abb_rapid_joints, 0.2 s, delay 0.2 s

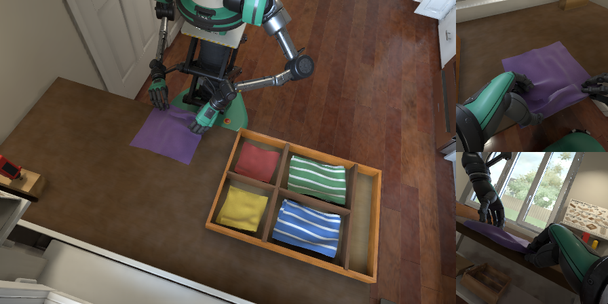R joints -22 12 -11 117 -47 15 63, 428 -74 745, 66 49 -57, 60 12 80, 0, tips 14 34 126, 22 48 125, 3 51 127, -13 49 123, -27 49 109. L joints 40 52 -49 117 53 -57 58, 462 78 766, -22 -49 -84, -97 11 20, 64, tips 15 -7 124, 22 -87 126, 4 -86 125, -12 -89 121, -27 -89 109. Torso joints 189. Base. Camera 1098 355 1764, -47 -8 -88, -30 95 7
T_ROB_R: MoveAbsJ [-21.7,12.4,-11.2,116.6,-47.3,15.0,63.0], vmax, fine, tool0;
T_ROB_R: g_MoveTo 0.0;
T_ROB_R: Set_thumb [14.1,34.3,125.8];
T_ROB_R: Set_index [21.9,47.5,124.8];
T_ROB_R: Set_middle [2.8,50.9,127.3];
T_ROB_R: Set_ring [-12.8,48.8,122.6];
T_ROB_R: Set_little [-27.3,49.2,109.3];
T_ROB_L: MoveAbsJ [40.0,51.6,-48.8,117.2,52.7,-56.6,58.3], vmax, fine, tool0;
T_ROB_L: g_MoveTo 64.3;
T_ROB_L: Set_thumb [14.8,-7.1,124.2];
T_ROB_L: Set_index [21.5,-86.6,125.8];
T_ROB_L: Set_middle [4.0,-86.2,125.0];
T_ROB_L: Set_ring [-12.0,-88.5,121.0];
T_ROB_L: Set_little [-27.1,-89.1,108.8];
Set_torso [188.6];
Set_base [0.0,0.0,0.0];

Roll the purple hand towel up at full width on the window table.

T_ROB_R: MoveAbsJ [-21.6,12.3,-11.2,116.3,-47.3,14.9,63.1], vmax, fine, tool0;
T_ROB_R: Set_thumb [16.1,48.6,121.9];
T_ROB_R: Set_index [20.6,41.7,122.8];
T_ROB_R: Set_middle [4.0,44.1,123.4];
T_ROB_R: Set_ring [-12.4,47.9,121.9];
T_ROB_R: Set_little [-27.1,50.0,109.3];
T_ROB_L: MoveAbsJ [40.2,51.8,-49.3,119.0,49.3,-57.7,59.2], vmax, fine, tool0;
T_ROB_L: Set_thumb [14.6,-7.2,124.5];
T_ROB_L: Set_index [21.5,-86.7,125.8];
T_ROB_L: Set_middle [3.5,-86.5,125.4];
T_ROB_L: Set_ring [-12.2,-86.8,121.6];
T_ROB_L: Set_little [-27.0,-89.0,108.9];
Set_base [-0.2,0.0,0.0];
